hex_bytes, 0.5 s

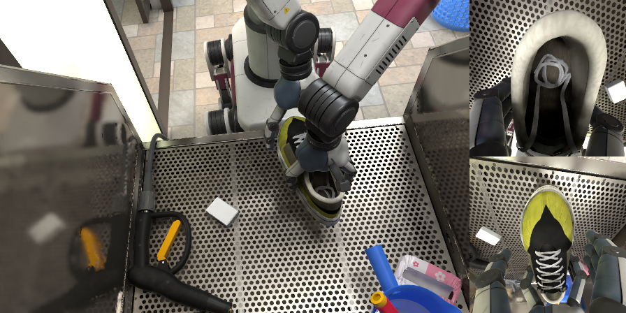R 68 704 496, 8 95 -30, 97 -1 23, 121, tips 0 -70 145, 23 68 147, 0 68 147, -23 68 147. L 94 740 408, 0 100 0, -97 0 -24, 79, tips 0 53 145, 23 -41 147, 0 -44 147, -23 -47 147. Camera 986, -9 84 54, 99 10 0

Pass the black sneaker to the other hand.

8057F39E68127EC7FA3BE8008957F980075E7F980075F7F980075F7F98007FF8008008008007E6800800800800800800800800800800800800
